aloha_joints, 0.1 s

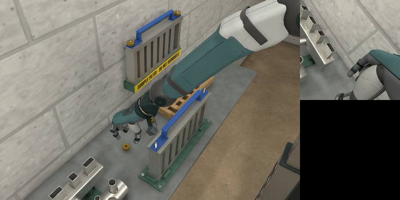R joints 71 42 100 1 0, 272 -578 198, 0 1 -100, 32 -95 -1, 28, tips 15 16 124, 16 75 125, 6 44 74. Torso joints 803. Base. Camera 662 -213 844, -61 -42 -67, -58 82 0
[1.244, 0.734, 1.745, 0.023, -0.003, 0.29, 0.015, 0.016, 0.124, 0.016, 0.075, 0.125, 0.006, 0.044, 0.074, 0.803, 0.000, 0.000, 0.000]

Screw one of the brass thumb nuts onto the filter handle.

[1.236, 0.890, 1.598, 0.008, 0.002, 0.30, 0.015, 0.016, 0.125, 0.015, 0.077, 0.126, 0.006, 0.044, 0.074, 0.803, 0.000, 0.000, 0.000]
